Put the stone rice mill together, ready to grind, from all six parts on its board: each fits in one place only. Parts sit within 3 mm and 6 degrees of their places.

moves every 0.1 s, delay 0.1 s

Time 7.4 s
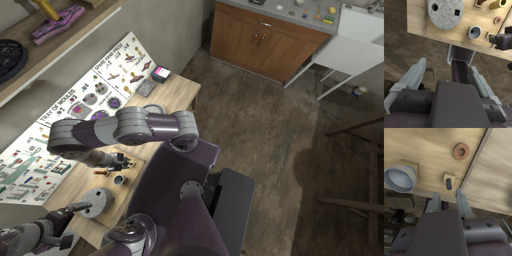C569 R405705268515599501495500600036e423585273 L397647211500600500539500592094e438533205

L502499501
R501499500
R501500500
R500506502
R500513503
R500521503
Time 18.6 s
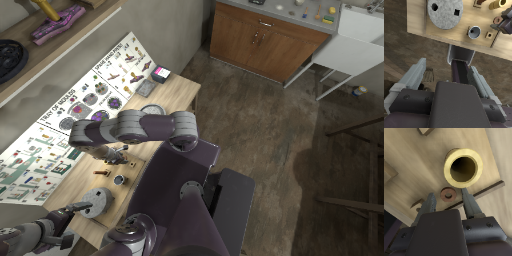C569 R388723278501600500432500573058e418603281 L397647211500600500539500592094e438533205

hold
hold
R501499501500500501460
R501499501500500501460
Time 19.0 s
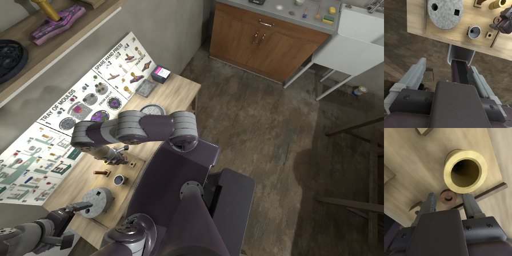C569 R388725278500600500432500573056e418604281 L397647211500600500539500592094e438533205

R501499500500500500460
hold
R501498500
R501495501
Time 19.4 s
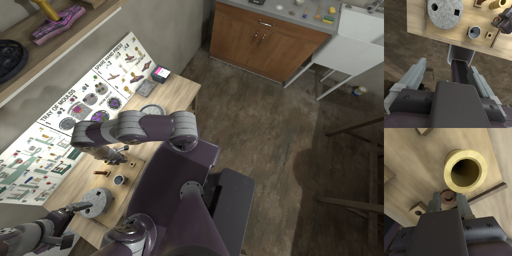C569 R388725278500600500432500573035e418604281 L397647211500600500539500592094e438533205

R502490501
R502483500
R501478500
R501481500
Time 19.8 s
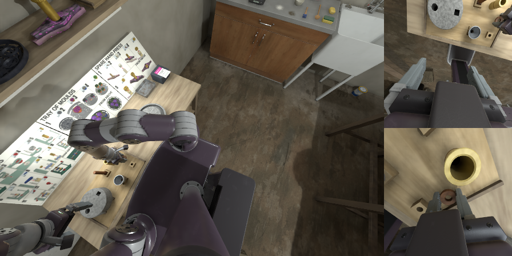C569 R388721278499600500432500573035e418600281 L397647211500600500539500592094e438533205

R501486500
R501492500
hold
hold
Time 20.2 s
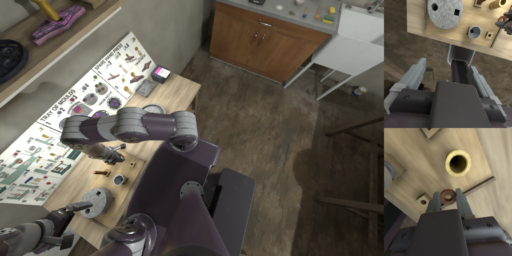C569 R388715278500600500432500573035e419595281 L397647211500600500539500592094e438533205

hold
R505498507
R510496516
R516493529
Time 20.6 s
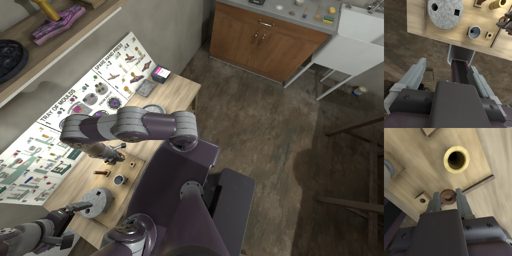C569 R389714280500600500432500573035e419595282 L397647211500600500539500592094e438533206

R520490539500499500500
R524490545500498500500
R525490548
R526490548501499499500
